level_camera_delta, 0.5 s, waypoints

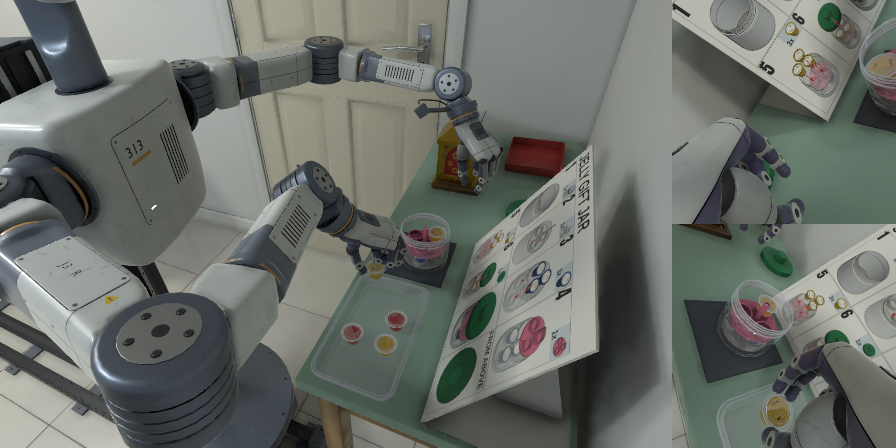R 32 513 531, 2 100 0, 97 -2 26, 33, tips 15 23 124, 24 71 125, 6 71 125, -10 41 60, -21 41 54. L 268 517 780, 0 100 0, -50 0 87, 13, tips 15 -27 124, 15 -66 126, 6 -43 74, -10 -40 66, -21 -39 60. Base. Camera 602, -5 61 79, 100 8 0

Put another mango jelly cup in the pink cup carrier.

R530460540500485500485t500505499i499497499m500498500r500500500l500500500 L500500501500500500501t500500500i500500500m500500500r500500500l500500500 B500500500
